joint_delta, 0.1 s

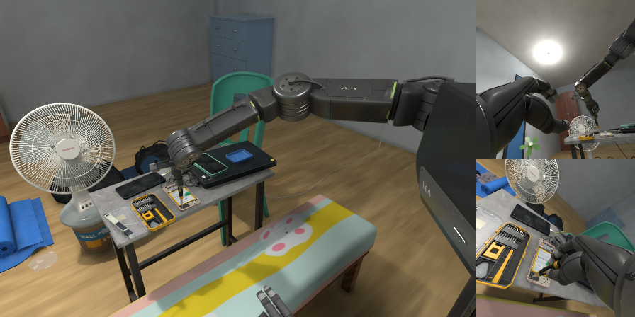R joints 90 20 -116 52 66 -75 103, 679 -271 103, 0 -4 -100, 47 -88 4, 6, tips 12 30 104, 20 48 105, 5 49 105, -8 36 46, -19 35 42. L joints -8 42 -38 109 27 38 25, 399 83 110, 53 -82 -19, -42 -7 -90, 41, tips 12 -13 105, 20 -66 106, 5 -66 105, -8 -34 55, -18 -33 50. Torso joints 549. Camera 416 414 602, 11 -86 -50, -99 -12 0

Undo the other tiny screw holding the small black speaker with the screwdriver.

R500501500501500500500494t503512496i498493497m500493497r500499501l500500500 Lt500500500r500500500l500500499
